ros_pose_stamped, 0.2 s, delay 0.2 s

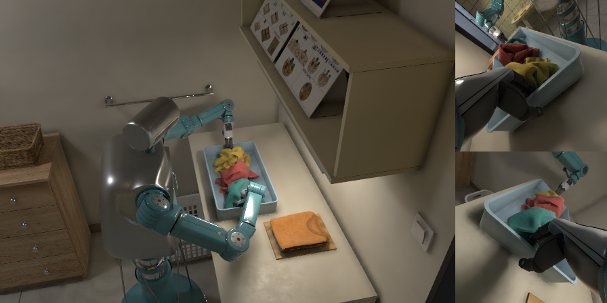R 453 21 57, 0 0 -100, 1 100 0, 35, tips 15 22 124, 21 71 125, 4 71 125. L 458 500 57, 0 0 -100, 1 100 0, 35, tips 15 -22 125, 21 -71 125, 4 -72 125. Base. Camera 167 -1284 1378, 13 79 -60, 98 -18 -3
right_pose: {position: {x: 0.4527, y: 0.0212, z: 0.0572}, orientation: {x: -0.003, y: -1.000, z: -0.001, w: 0.000}}
right_gripper: {position: 0.0346}
right_thumb: {thumb_x: 0.0153, thumb_y: 0.0219, thumb_z: 0.1242}
right_index: {index_x: 0.0211, index_y: 0.0714, index_z: 0.1255}
right_middle: {middle_x: 0.0042, middle_y: 0.0715, middle_z: 0.1253}
left_pose: {position: {x: 0.4580, y: 0.5003, z: 0.0567}, orientation: {x: -0.003, y: -1.000, z: 0.001, w: 0.001}}
left_gripper: {position: 0.0347}
left_thumb: {thumb_x: 0.0149, thumb_y: -0.0220, thumb_z: 0.1246}
left_index: {index_x: 0.0211, index_y: -0.0715, index_z: 0.1251}
left_middle: {middle_x: 0.0043, middle_y: -0.0720, middle_z: 0.1249}
base: {forward: 0.0000, left: 0.0000, turn_left: 0.000}

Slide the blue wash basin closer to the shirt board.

right_pose: {position: {x: 0.4527, y: 0.0212, z: 0.0571}, orientation: {x: -0.003, y: -1.000, z: -0.001, w: 0.000}}
right_gripper: {position: 0.0191}
right_thumb: {thumb_x: 0.0154, thumb_y: 0.0297, thumb_z: 0.1242}
right_index: {index_x: 0.0211, index_y: 0.0625, index_z: 0.1255}
right_middle: {middle_x: 0.0042, middle_y: 0.0626, middle_z: 0.1253}
left_pose: {position: {x: 0.4582, y: 0.5000, z: 0.0568}, orientation: {x: -0.003, y: -1.000, z: 0.001, w: 0.001}}
left_gripper: {position: 0.0204}
left_thumb: {thumb_x: 0.0150, thumb_y: -0.0301, thumb_z: 0.1240}
left_index: {index_x: 0.0211, index_y: -0.0645, index_z: 0.1250}
left_middle: {middle_x: 0.0043, middle_y: -0.0639, middle_z: 0.1251}
base: {forward: -0.0002, left: 0.0000, turn_left: 0.000}
